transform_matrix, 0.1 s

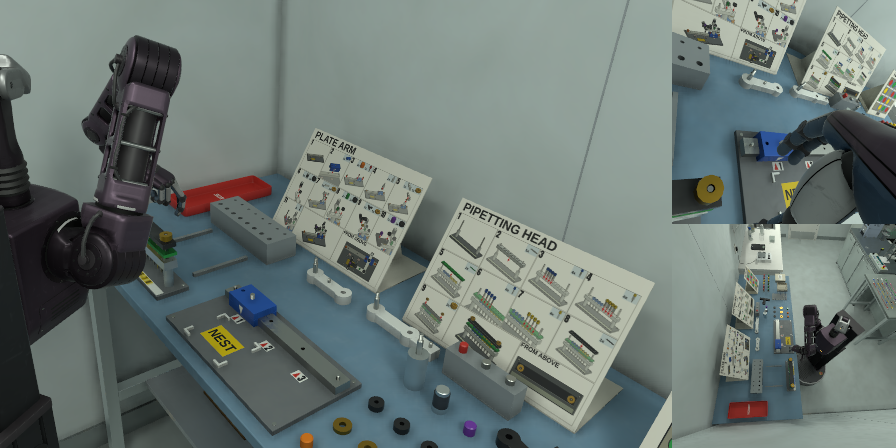R 356 -65 223, 0 1 -100, 32 -95 -1, 60, tips 12 3 105, 20 75 105, 5 76 105, -8 34 55, -18 33 50. Base. Camera -619 -765 800, 85 27 -45, 34 -94 7
matrix: 0.947 0.321 0.001 0.356 0.321 -0.947 0.006 -0.065 0.003 -0.006 -1.000 0.223; gripper: 0.060; thumb: 0.012 0.003 0.105; index: 0.020 0.075 0.105; middle: 0.005 0.076 0.105; ring: -0.008 0.034 0.055; little: -0.018 0.033 0.050
base: 0.000 0.000 0.000

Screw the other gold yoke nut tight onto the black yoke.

matrix: 0.905 0.426 -0.003 0.344 0.426 -0.905 0.005 -0.071 0.000 -0.006 -1.000 0.246; index: 0.020 0.076 0.105
